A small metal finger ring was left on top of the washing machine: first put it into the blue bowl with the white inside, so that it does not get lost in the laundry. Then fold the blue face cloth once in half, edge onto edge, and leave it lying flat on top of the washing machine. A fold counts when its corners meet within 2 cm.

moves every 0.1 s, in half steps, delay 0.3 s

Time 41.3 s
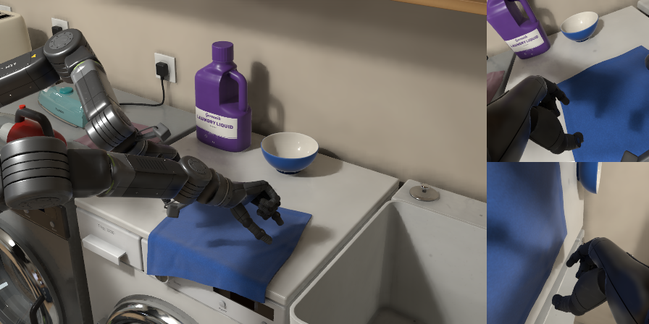C529 R514677503569567471539500592034t515513624i515580625m506544574r490540566l479539559e421611445 L462668526527596489461500408033t515487624i515420625m506457575r490460566l479461559e400610575

R498504500 L498514501499500498500
R498512500 L498532501497500495500
R500520500 L498548501496500493500
R500522500 L498550501498500493500
R500520500 L498546501498500493500e508524500
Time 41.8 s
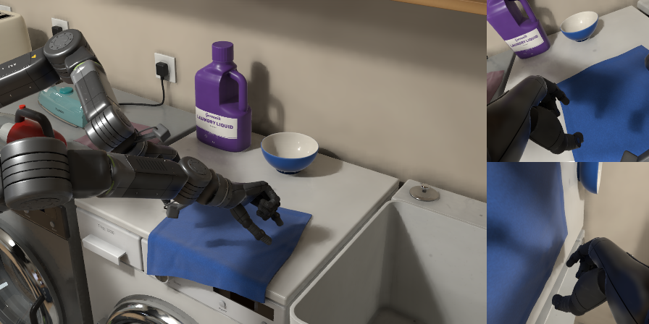C529 R514677503569567471539500592034t515513624i515580625m506544574r490540566l479539559e421611445 L462669525528595488461500408033t515487624i515420625m506457575r490460566l479461559e401610575

R498514500 L498536500497500495500e504514501
L498520501
hold
hold
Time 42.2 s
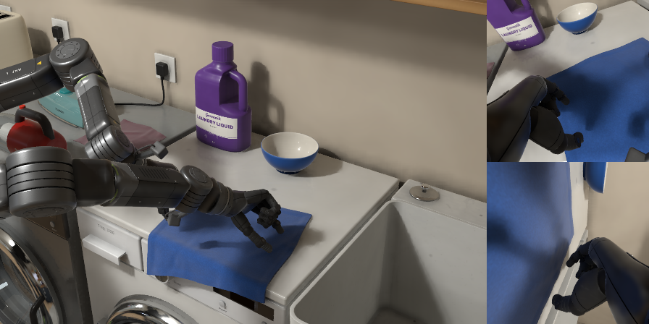C529 R515682502568567471539500592034t515513624i515580625m506544574r490540566l479539559e422615445 L462680525532594486461500408033t515487624i515420625m506457575r490460566l479461559e402616576

hold
R498506500 L498504501
R500514500 L498512501
R500520502 L498518501
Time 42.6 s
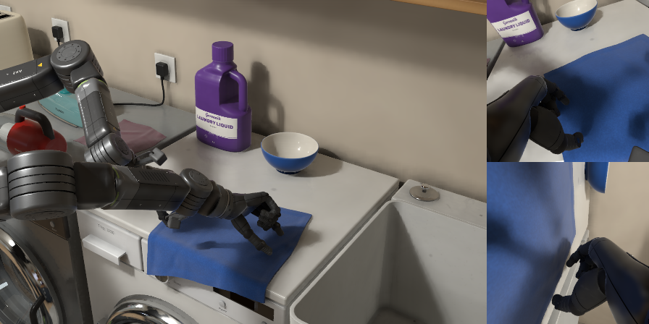C529 R515683502569567471539500592034t515513624i515580625m506544574r490540566l479539559e422616444 L462683525533593486461499408033t515487624i515420625m506457575r490460566l479461559e403617576

R498518501 L500516500
hold
hold
R498502501i500501500
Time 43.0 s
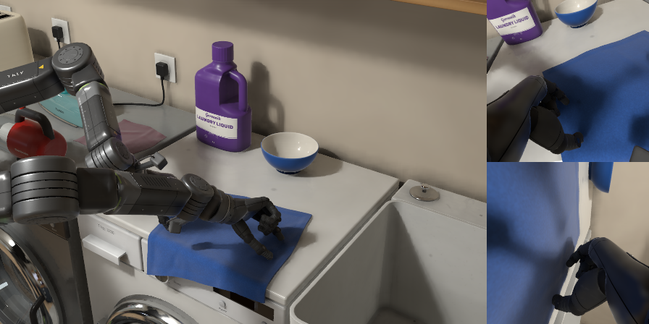C529 R515687502568567471539500592034t515513624i515580625m506544574r490540566l479539559e423618445 L462686526533593486461499408033t515487624i515420625m506457575r490460566l479461559e403618576

L498500501
Rt501500500
Rt501504500i500497500 Lt500497500i500503500
Rt501505500i500495500 Lt500495500i500505500
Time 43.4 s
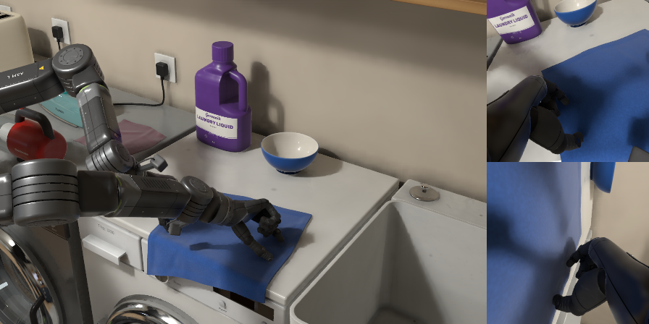C529 R515687502569567471539500592034t514513624i515580625m506544574r490540566l479539559e423619444 L462686526533593486461499408033t515487624i515420625m506457575r490460566l479461559e403619576

R498500500
Rt501505500i500495500 Lt500496500i500505500
Rt501504500i500495500 Lt500496500i500505500
Rt501504500 Lt499496500
Rt501504500i500495500 Lt499496500i499505500
